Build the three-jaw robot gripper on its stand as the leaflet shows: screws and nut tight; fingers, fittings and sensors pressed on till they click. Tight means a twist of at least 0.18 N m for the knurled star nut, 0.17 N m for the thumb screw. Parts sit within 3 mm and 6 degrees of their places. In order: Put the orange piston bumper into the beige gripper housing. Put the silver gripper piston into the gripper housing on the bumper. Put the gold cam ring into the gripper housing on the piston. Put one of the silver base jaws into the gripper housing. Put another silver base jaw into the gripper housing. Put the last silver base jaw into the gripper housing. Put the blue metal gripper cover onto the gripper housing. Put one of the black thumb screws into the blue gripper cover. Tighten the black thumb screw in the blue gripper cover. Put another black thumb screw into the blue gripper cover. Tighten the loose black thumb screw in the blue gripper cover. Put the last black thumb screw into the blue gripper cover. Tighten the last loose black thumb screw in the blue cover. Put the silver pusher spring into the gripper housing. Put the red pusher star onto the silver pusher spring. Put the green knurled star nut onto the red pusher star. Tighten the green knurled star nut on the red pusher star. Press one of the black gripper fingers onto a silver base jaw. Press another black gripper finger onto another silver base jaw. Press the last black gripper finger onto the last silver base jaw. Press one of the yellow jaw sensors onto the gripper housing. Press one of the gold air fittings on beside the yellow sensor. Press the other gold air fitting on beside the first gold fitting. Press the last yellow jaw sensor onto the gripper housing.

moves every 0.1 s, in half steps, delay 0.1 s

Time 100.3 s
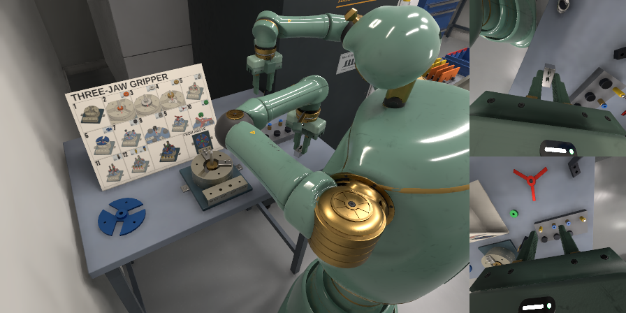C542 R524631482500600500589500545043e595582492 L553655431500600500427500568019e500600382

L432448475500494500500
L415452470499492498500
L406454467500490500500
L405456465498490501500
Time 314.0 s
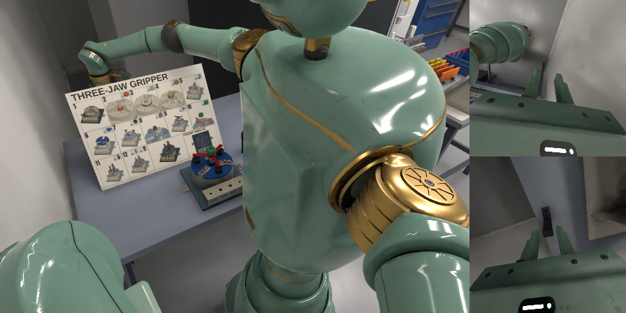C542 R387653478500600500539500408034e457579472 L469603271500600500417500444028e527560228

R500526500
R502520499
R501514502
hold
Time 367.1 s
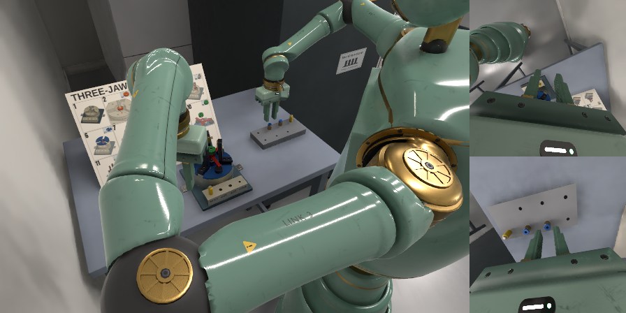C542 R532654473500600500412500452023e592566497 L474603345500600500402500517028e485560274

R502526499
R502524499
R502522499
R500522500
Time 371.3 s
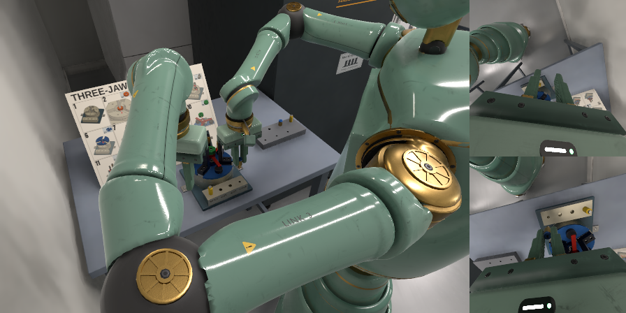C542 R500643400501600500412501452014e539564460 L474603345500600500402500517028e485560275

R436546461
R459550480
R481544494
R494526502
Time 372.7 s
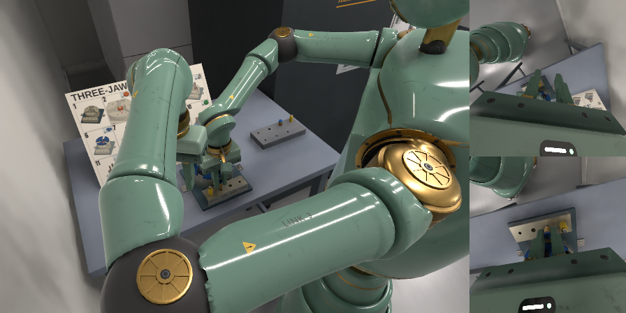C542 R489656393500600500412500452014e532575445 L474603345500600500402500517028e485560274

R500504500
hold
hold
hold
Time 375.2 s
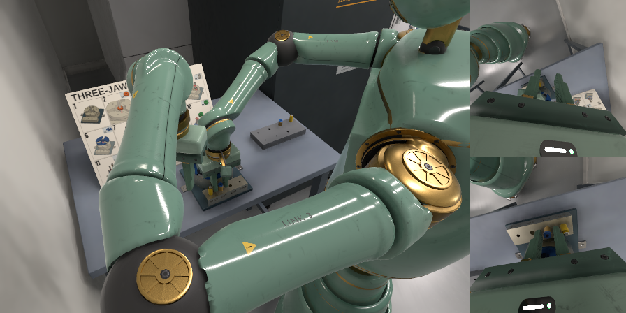C542 R489659393500600500412501452023e532577444 L474603345500600500402500517028e485560274

R510418516
R522418533
R537436557
R550458576
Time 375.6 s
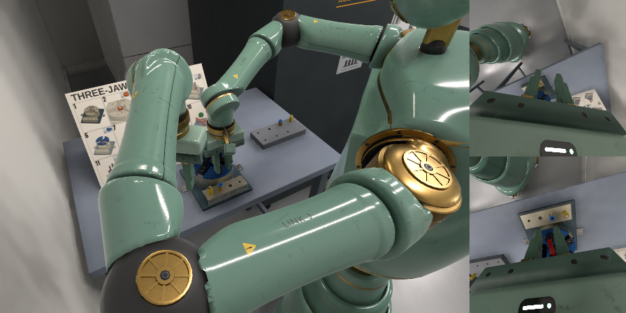C542 R491642397500600500412500452023e534566450 L474603345500600500402500517028e485560274

R556476586
R557486590
R559494590
R559498590
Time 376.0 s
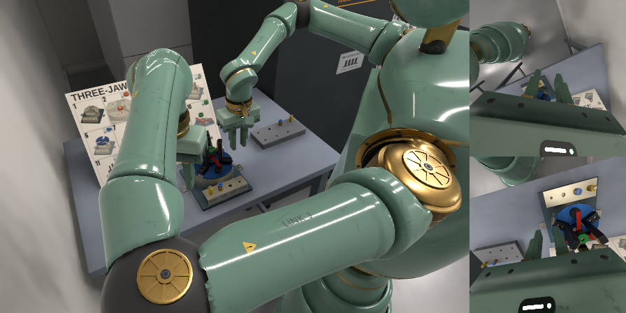C542 R503637416499600500412499452023e545560467 L474603345500600500402500517028e485560274

R558500592
R558502592
R559504590
R559504590
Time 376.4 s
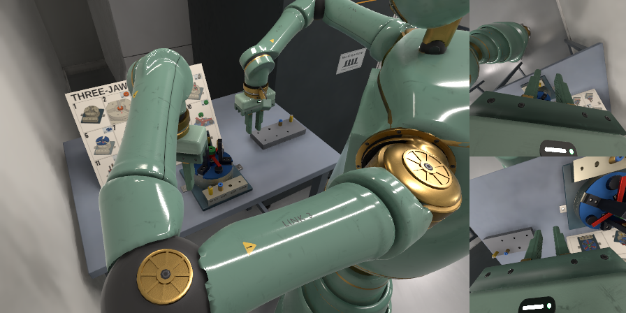C542 R515637435500600500412500452023e561558482 L474603345500600500402500517028e485560274

R557506590
R557510590500500500500
R557512590
R557514590
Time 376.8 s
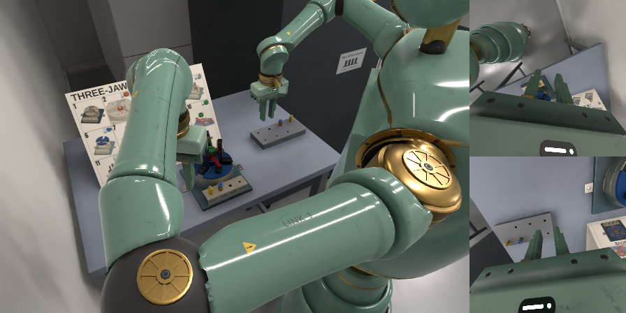C542 R527639454499600500412499452023e580558493 L474603345500600500402500517028e485560274

R557520590
R554528587
R545540575e569534510
R538550559e551538506
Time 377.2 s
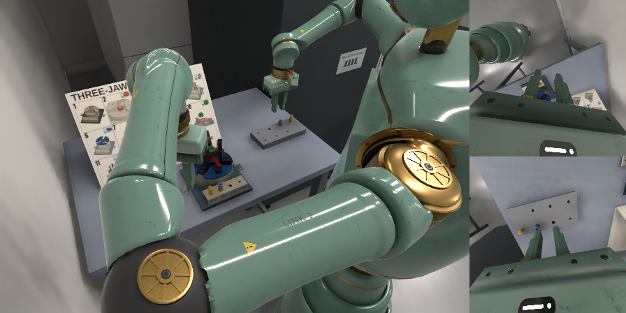C542 R538644473499600500412499452023e600562498 L474603345500600500402500517028e485560274

R523552536
R510542516
R503526503
R501508502500500500500
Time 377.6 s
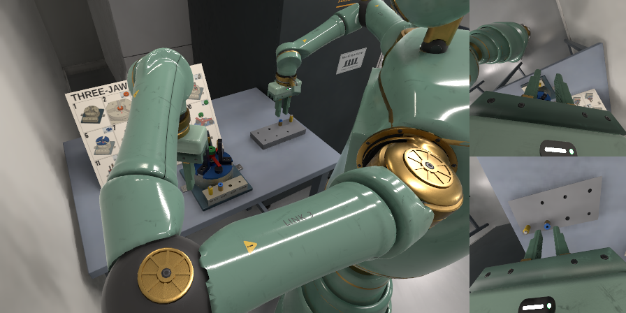C542 R543654479500600500413500452023e606568498 L474603345500600500402500517028e485560274

hold
R502498499
hold
hold
R499500498
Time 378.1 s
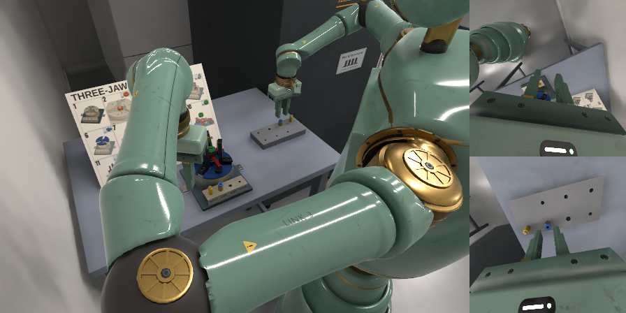C542 R543654479500600500412500452023e606569498 L474603345500600500402500517028e485560274

hold
hold
hold
R502510499
R503520501
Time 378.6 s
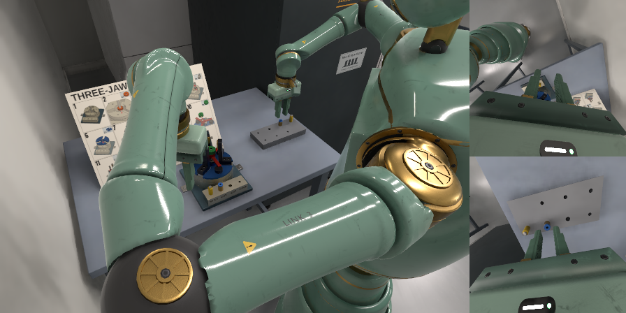C542 R543654479500600500413500452023e606569498 L474603345500600500402500517028e485560274

R503524501
R502524499
R500524500
R500520500
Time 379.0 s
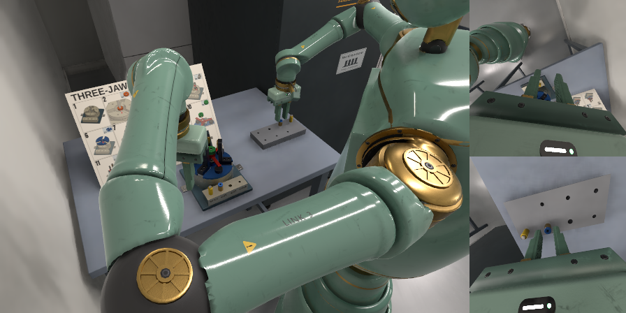C542 R543659479500600500413500452023e604571498 L474603345500600500402500517028e485560274

R500516500
R500512500
hold
R502502499
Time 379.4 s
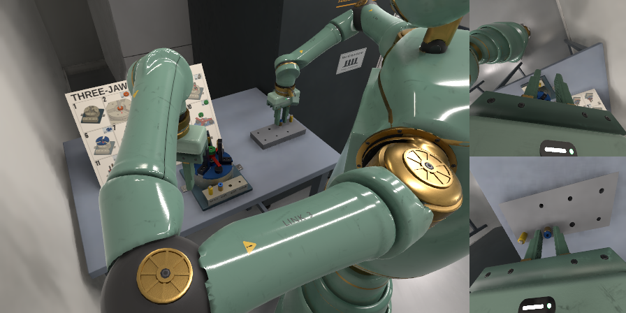C542 R543663479500600500413500452023e603572498 L474603345500600500402500517028e485560274

hold
hold
R500498500500500500477
hold
hold
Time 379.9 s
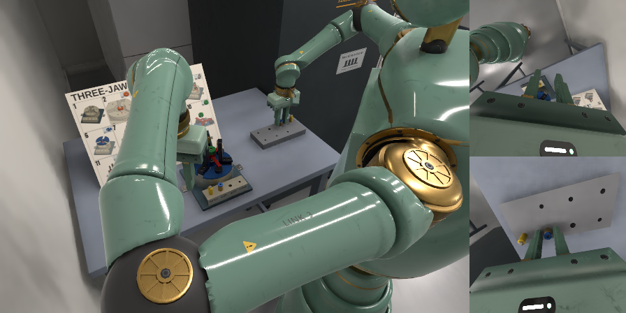C542 R543663479500600500413500452017e603572498 L474603345500600500402500517028e485560274

hold
hold
R500492500
R500484500
R502476499
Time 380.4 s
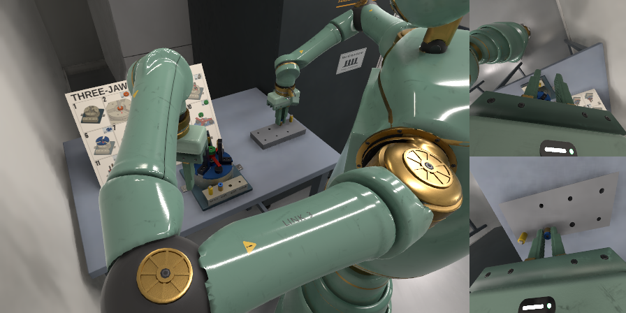C542 R543662479500600500413500452014e603572498 L474603345500600500402500517028e485560274

R502468499
R501460497
R501458497
R502472499
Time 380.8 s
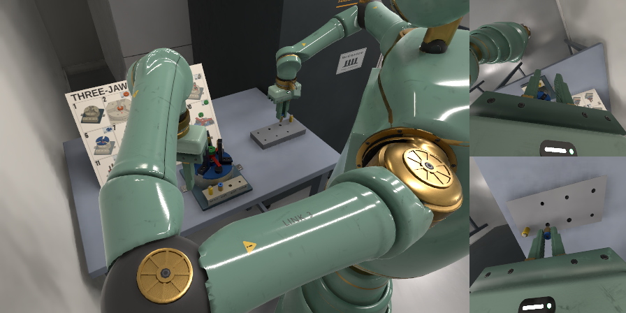C542 R543655479500600500413500452014e606570498 L474603345500600500402500517028e485560274

R500490500
hold
hold
R487486475
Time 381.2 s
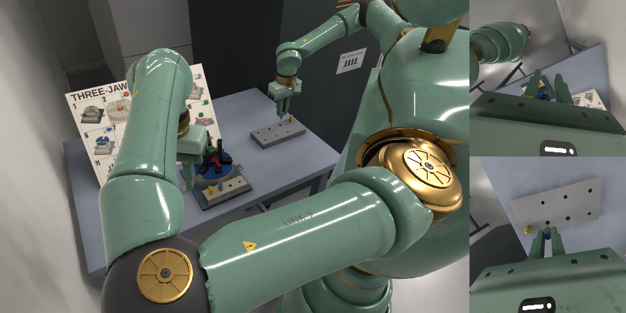C542 R543653479500600500412500452014e606569498 L474603345500600500402500517028e485560274

R473474448
R460470427
R454470417
R449472410e409480481
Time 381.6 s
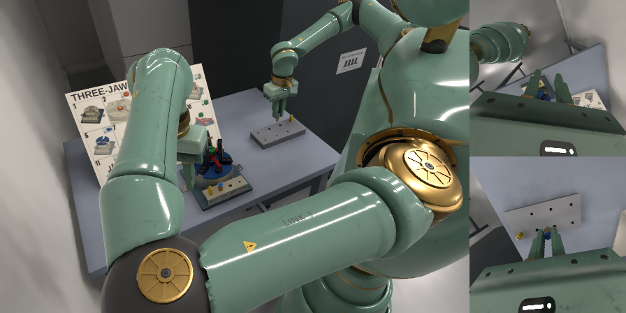C542 R536648468500600500412500452014e599567498 L474603345500600500402500517028e485560274

R450476407
R450482407
R449486408
R447486408500500500500
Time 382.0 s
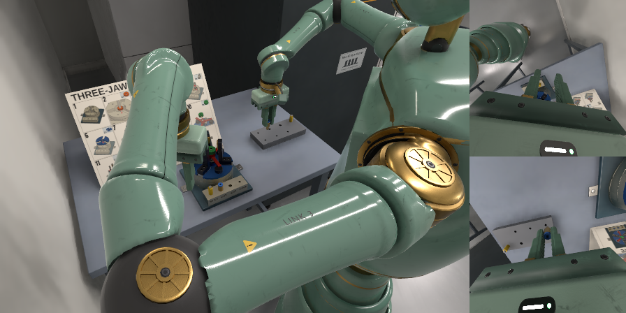C542 R525643448500600500412500452014e579564493 L474603345500600500402500517028e485560274

R448488406
R448492406
R448496406
R448498406
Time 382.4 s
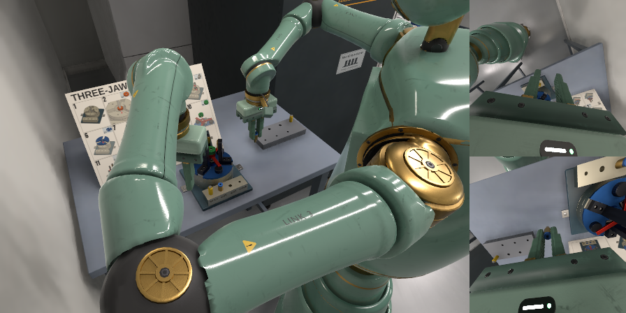C542 R514641428501600501412501452014e560564482 L474603345500600500402500517028e485560274

R448504406
R447510408
R448518412
R454534423
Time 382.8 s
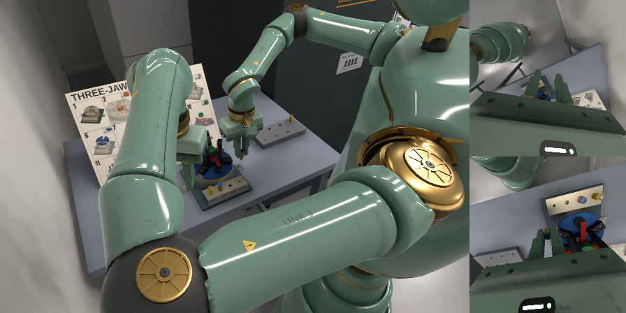C542 R502643407501600500412501452014e544566466 L474603345500600500402500517028e485560274

R464548439
R479550463
R491544486
R498526501
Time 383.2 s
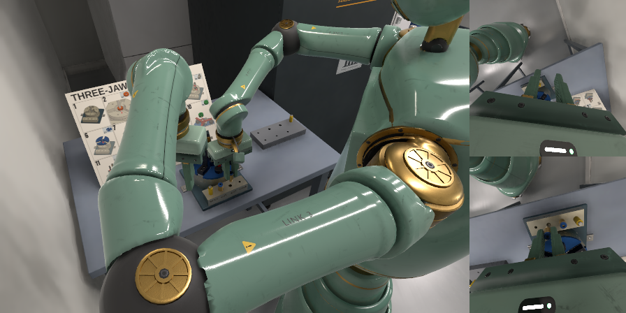C542 R496652396501600500412501452014e535573453 L474603345500600500402500517028e485560274

hold
R501500502
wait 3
R501500502
hold
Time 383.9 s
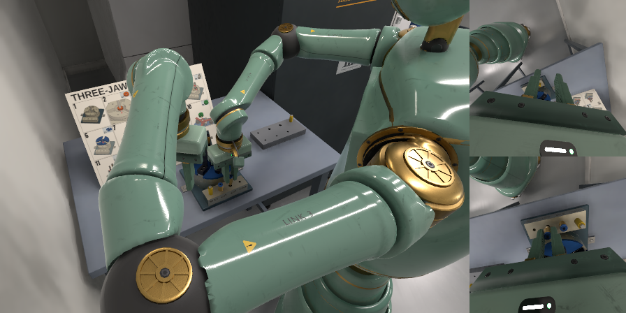C542 R496655396500600500412500452014e535575452 L474603345500600500402500517028e485560274

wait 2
R500500500
R500502500
R500506500
R500510500
R500508500
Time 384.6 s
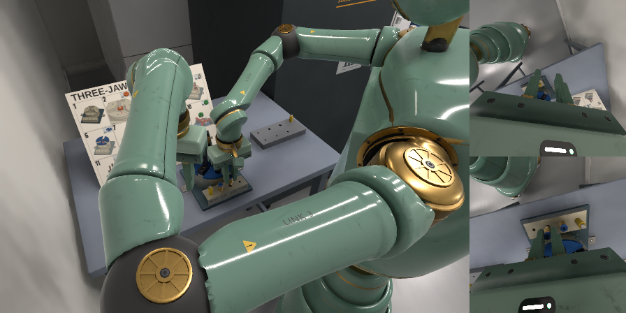C542 R496656396500600500412500452014e535576452 L474603345500600500402500517028e485560274

R501506502
R503504501
hold
hold
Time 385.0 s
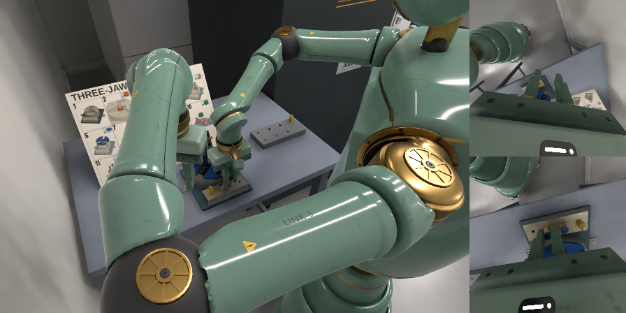C542 R496657396500600500412500452014e535577452 L474603345500600500402500517028e485560274

hold
R500506500
R500512500
R500514500
R503512501
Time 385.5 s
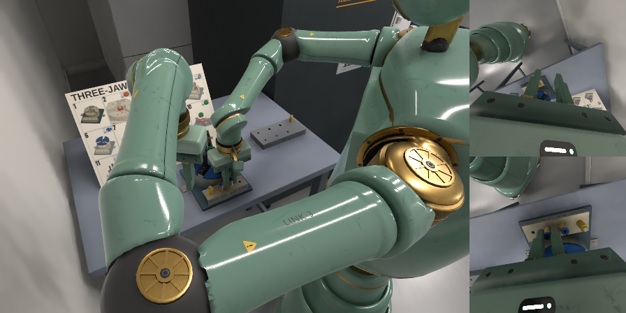C542 R496659396500600500412500452014e535578452 L474603345500600500402500517028e485560274

R501508502
hold
hold
R501504502
R501502502
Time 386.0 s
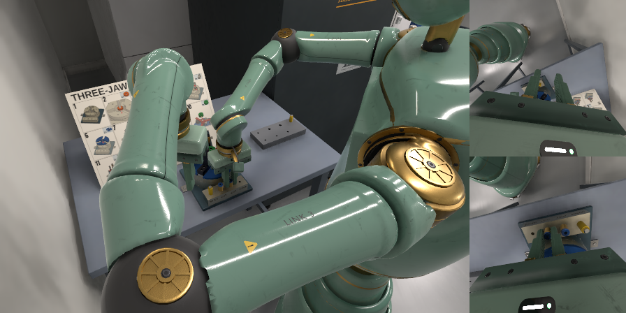C542 R496659396500600500412500452014e535578452 L474603345500600500402500517028e485560274

R501500502
R501498502
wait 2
R501498502501500502515
R501498502501500502509
hold
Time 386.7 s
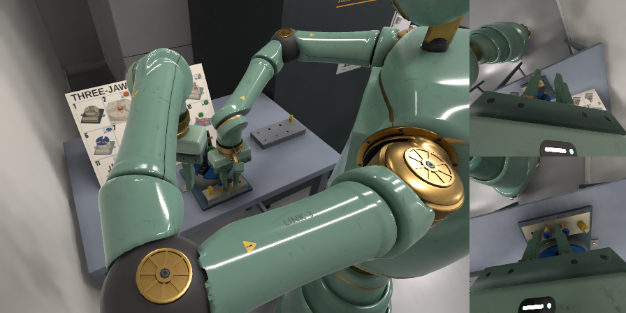C542 R496659397499600500412499452029e535578452 L474603345500600500402500517028e485560274

hold
hold
hold
R503470501
R506440506
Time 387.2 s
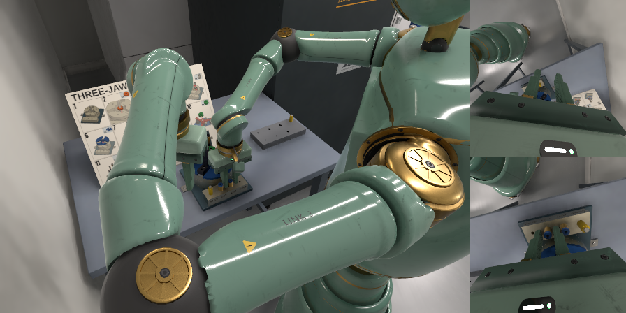C542 R496659397500600500412500452023e535578452 L474603345500600500402500517028e485560274

R521430529
R536436553
R549452574
R555468585
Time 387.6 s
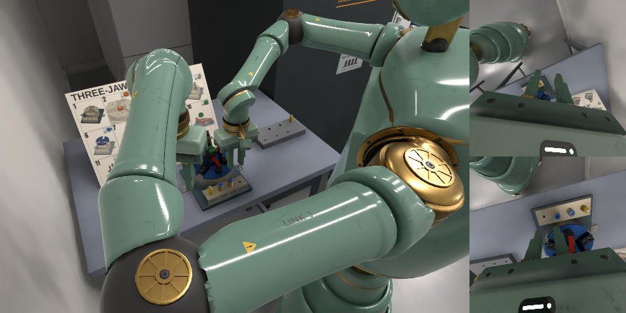C542 R501645404499600500412499452023e539569460 L474603345500600500402500517028e485560274

R558480588501500497500
R558486588
R558488588
R561490589e583492566
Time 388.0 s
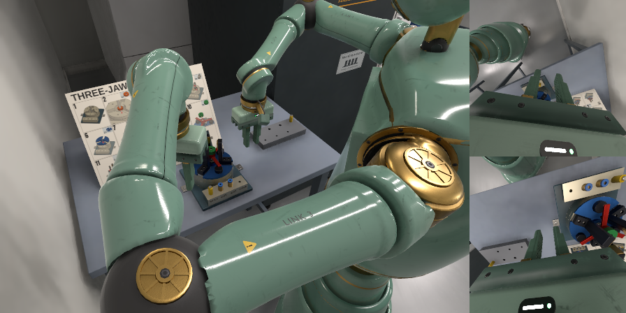C542 R513640423499600500412499452023e553563476 L474603345500600500402500517028e485560274

R561492589
R559494590
R558496588
R558498588499500498500
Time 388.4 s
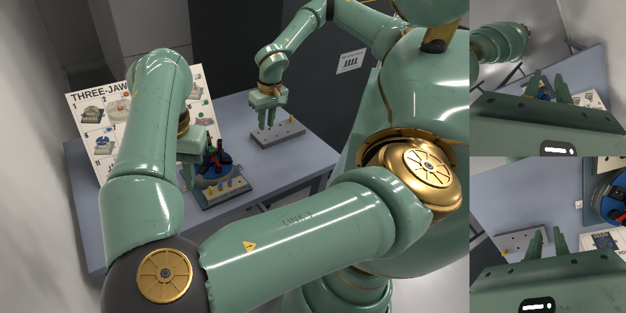C542 R525639442499600500412499452023e572561490 L474603345500600500402500517028e485560274

R558500588
R559502590
R559504590
R558506588
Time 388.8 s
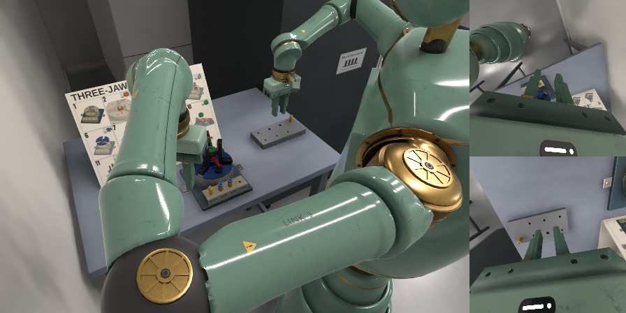C542 R538639461499600499413499452023e594562497 L474603345500600500402500517028e485560274

R556512588
R556522586
R550536576
R538546561502500499500
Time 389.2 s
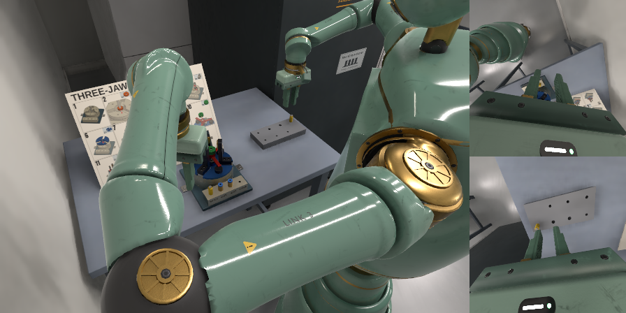C542 R549642479500600500412500452023e615566498 L474603345500600500402500517028e485560274

R523550536
R510542516
R504524505
R503508501
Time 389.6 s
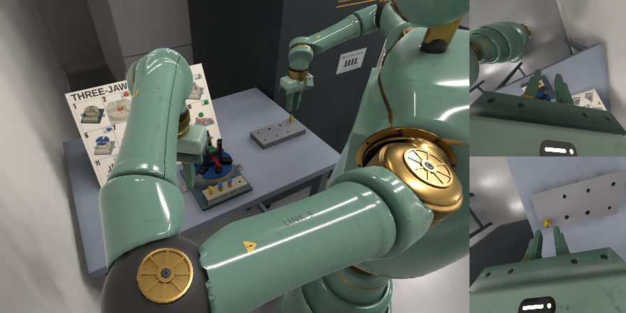C542 R554652485500600500413500451023e620570497 L474603345500600500402500517028e485560274

hold
hold
R500510500
R499520498e498512501
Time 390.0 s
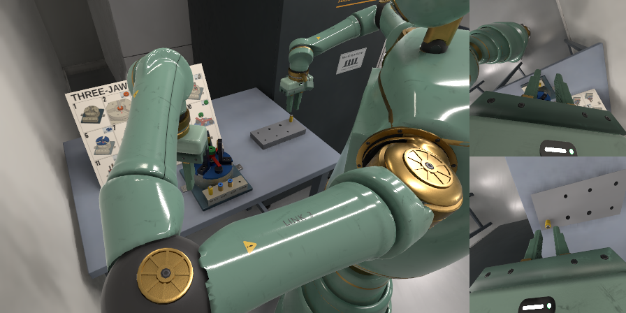C542 R554652486500600500413500452023e620570497 L474603345500600500402500517028e485560274

R500528500e496514501
R501530502e496512501
R500530500
R501528497
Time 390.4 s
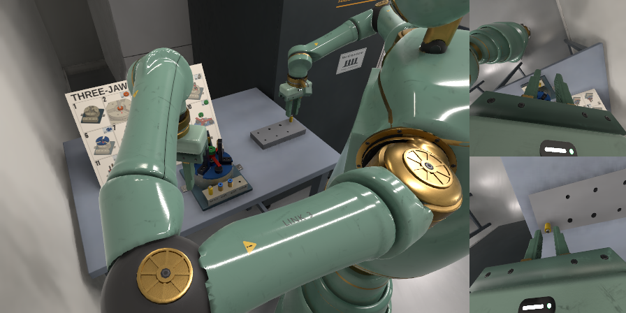C542 R554658486500600500413500452023e619573498 L474603345500600500402500517028e485560274

R499522498
R500516500
hold
R502502499
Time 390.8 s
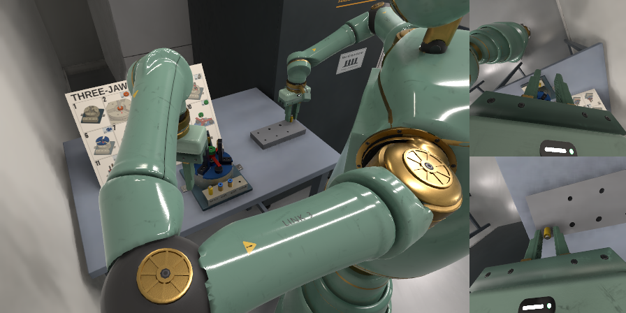C542 R554663486500600500413501452023e617574498 L474603345500600500402500517028e485560274

hold
hold
R500498500498500501477
hold
hold
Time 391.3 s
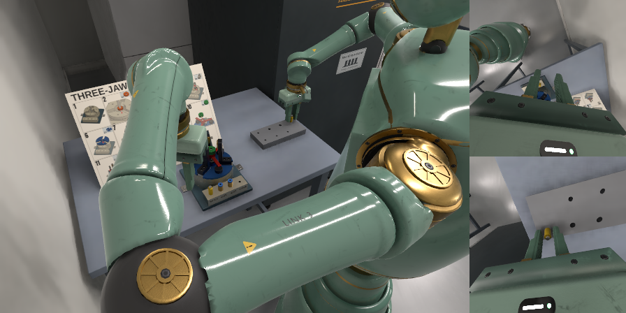C542 R554663485500600500413500451012e617574498 L474603345500600500402500517028e485560274

hold
hold
R500492500
R500484500
R502476499
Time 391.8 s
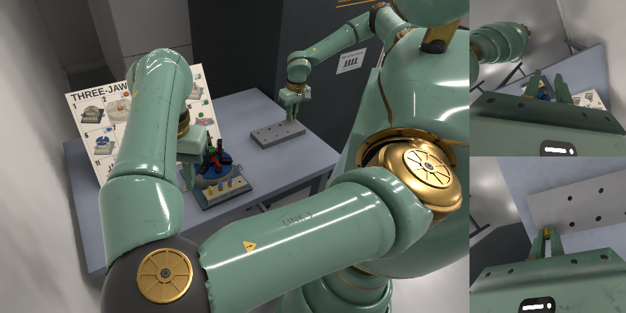C542 R554662486500600500413500452012e617574498 L474603345500600500402500517028e485560274

R502468499
R502460499
R500458500
R500474500
